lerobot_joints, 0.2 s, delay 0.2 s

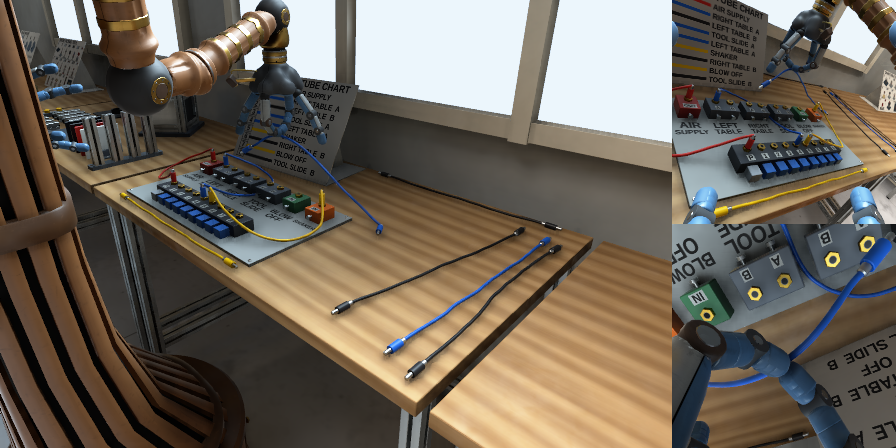R joints -83 9 65 105 -9 -109 -6, 515 -39 172, 0 0 -100, 93 38 0, 0, tips 0 -8 164, 121 0 174, 0 9 164, -121 0 174. L joints 13 -56 33 98 126 -90 34, 123 298 244, 84 -55 2, -19 -26 95, 195, tips 0 110 179, 110 0 179, 0 -109 179, -109 0 179. Torso joints 622. Camera -220 -1006 505, 63 64 -44, 72 -70 0
{"right_j1.pos": -83.1, "right_j2.pos": 9.3, "right_j3.pos": 64.7, "right_j4.pos": 104.9, "right_j5.pos": -8.9, "right_j6.pos": -108.7, "right_j7.pos": -6.3, "right_grip.pos": 0, "right_thumb_x.pos": 0.0, "right_thumb_y.pos": -7.9, "right_thumb_z.pos": 163.6, "right_index_x.pos": 121.2, "right_index_y.pos": -0.2, "right_index_z.pos": 174.4, "right_middle_x.pos": -0.5, "right_middle_y.pos": 8.7, "right_middle_z.pos": 163.7, "right_ring_x.pos": -121.3, "right_ring_y.pos": 0.2, "right_ring_z.pos": 174.2, "left_j1.pos": 13.0, "left_j2.pos": -55.7, "left_j3.pos": 33.0, "left_j4.pos": 97.9, "left_j5.pos": 125.9, "left_j6.pos": -89.8, "left_j7.pos": 33.5, "left_grip.pos": 100, "left_thumb_x.pos": 0.0, "left_thumb_y.pos": 109.8, "left_thumb_z.pos": 178.6, "left_index_x.pos": 110.1, "left_index_y.pos": 0.0, "left_index_z.pos": 178.6, "left_middle_x.pos": 0.0, "left_middle_y.pos": -109.4, "left_middle_z.pos": 179.4, "left_ring_x.pos": -109.3, "left_ring_y.pos": 0.0, "left_ring_z.pos": 179.3, "t1.pos": 622.2}

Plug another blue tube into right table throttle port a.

{"right_j1.pos": -76.7, "right_j2.pos": 14.4, "right_j3.pos": 67.2, "right_j4.pos": 103.8, "right_j5.pos": -14.0, "right_j6.pos": -109.1, "right_j7.pos": -7.3, "right_grip.pos": 0, "right_thumb_x.pos": 0.0, "right_thumb_y.pos": -4.3, "right_thumb_z.pos": 160.7, "right_index_x.pos": 120.9, "right_index_y.pos": -0.2, "right_index_z.pos": 174.6, "right_middle_x.pos": -0.1, "right_middle_y.pos": 2.1, "right_middle_z.pos": 158.7, "right_ring_x.pos": -121.1, "right_ring_y.pos": 0.2, "right_ring_z.pos": 174.3, "left_j1.pos": 13.0, "left_j2.pos": -55.7, "left_j3.pos": 33.0, "left_j4.pos": 97.9, "left_j5.pos": 125.9, "left_j6.pos": -89.8, "left_j7.pos": 33.5, "left_grip.pos": 100, "left_thumb_x.pos": 0.0, "left_thumb_y.pos": 110.3, "left_thumb_z.pos": 178.7, "left_index_x.pos": 110.2, "left_index_y.pos": 0.0, "left_index_z.pos": 178.5, "left_middle_x.pos": 0.0, "left_middle_y.pos": -109.8, "left_middle_z.pos": 179.2, "left_ring_x.pos": -109.9, "left_ring_y.pos": 0.0, "left_ring_z.pos": 179.5, "t1.pos": 622.0}
